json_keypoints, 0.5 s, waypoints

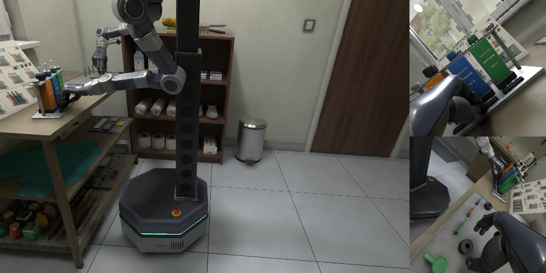R 425 -441 830, 0 0 -100, 1 100 0, 52, tips 14 13 124, 24 80 125, 6 81 125, -10 40 66, -22 39 59. L 438 51 790, 58 -2 -82, -82 2 -58, 0, tips 11 -48 121, 21 -47 125, 4 -53 127, -12 -47 121, -28 -49 110. Base. Camera -144 1173 1199, -5 -89 -45, -100 3 5
{"right": {"points": [425.2, -441.3, 949.6, 424.6, -477.4, 829.6, 425.3, -404.9, 829.7], "thumb": [14.5, 12.9, 123.9], "index": [24.3, 80.2, 124.9], "middle": [6.2, 80.7, 125.1], "ring": [-10.2, 40.1, 66.1], "little": [-21.8, 39.3, 59.3]}, "left": {"points": [369.4, 53.5, 888.0, 430.3, 51.4, 784.1, 446.6, 51.0, 795.6], "thumb": [11.4, -48.3, 121.5], "index": [21.0, -47.5, 124.7], "middle": [3.7, -53.0, 127.1], "ring": [-12.3, -46.7, 120.7], "little": [-28.0, -49.3, 109.5]}, "base": [0.0, 0.0, 0.000]}

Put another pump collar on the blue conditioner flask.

{"right": {"points": [425.7, -440.2, 903.9, 425.1, -476.6, 783.8, 425.7, -403.5, 783.9], "thumb": [13.8, 12.8, 123.9], "middle": [6.2, 80.4, 125.0], "ring": [-10.2, 40.4, 65.5], "little": [-21.5, 39.3, 59.4]}, "left": {"points": [369.2, 52.9, 884.9, 429.4, 50.8, 780.7, 445.8, 50.5, 792.1], "thumb": [15.5, -47.1, 122.3], "index": [20.9, -43.4, 123.7], "middle": [4.0, -46.9, 124.2], "ring": [-12.3, -46.8, 120.7], "little": [-28.0, -49.2, 109.5]}, "base": [0.0, -0.1, 0.000]}
